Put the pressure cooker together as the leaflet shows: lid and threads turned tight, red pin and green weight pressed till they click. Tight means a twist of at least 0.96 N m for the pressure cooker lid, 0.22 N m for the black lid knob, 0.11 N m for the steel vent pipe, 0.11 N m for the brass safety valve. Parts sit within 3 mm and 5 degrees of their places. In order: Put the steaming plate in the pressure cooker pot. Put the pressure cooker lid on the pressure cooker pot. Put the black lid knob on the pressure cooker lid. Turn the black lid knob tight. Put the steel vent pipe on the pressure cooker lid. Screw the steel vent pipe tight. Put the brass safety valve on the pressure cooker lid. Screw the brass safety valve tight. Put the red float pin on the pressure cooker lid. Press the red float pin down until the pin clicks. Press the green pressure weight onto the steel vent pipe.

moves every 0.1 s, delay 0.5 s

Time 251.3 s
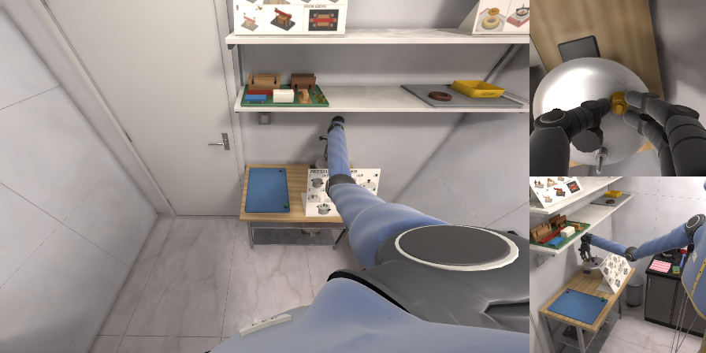C545 R608699492501600500522500598016t500480676i515518677m485519678e576637365 E474544

R499497499500558500500
R499497499500557500500
R500497499500549500500
R500497499500539499500
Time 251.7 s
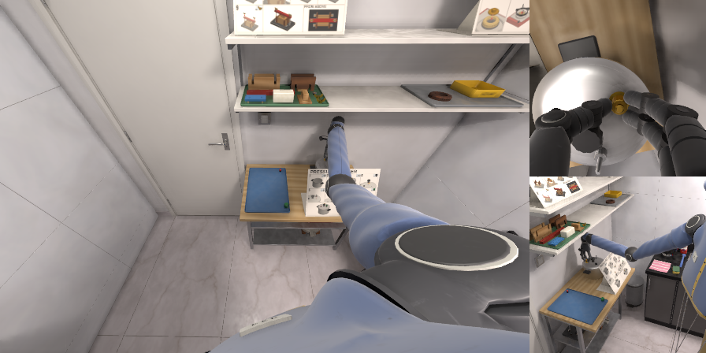C545 R608699492500600500549500587014t500481676i515517677m485517677e575636367 E474544

R500497498500523499500
R500497498500509499500
hold
Rt500504499i500498499m500498499
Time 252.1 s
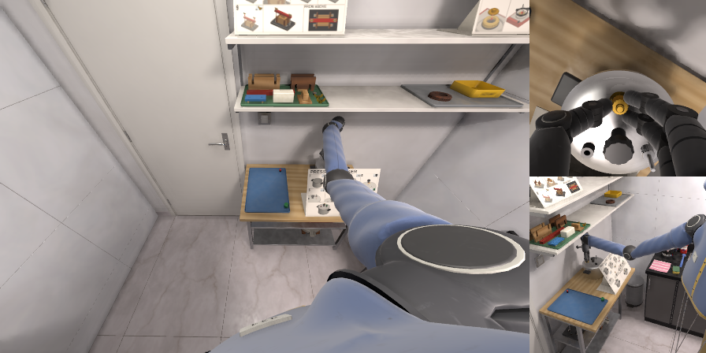C545 R608699493499600500597501524013t500482676i515517677m485517678e572630371 E474544

Rt500503499
R501498498500502500500t500501500i500499500m500499500
R501498498500501500500t500499500i500501500m500501500
R500498498500485500500t500498500i500502500m500502500
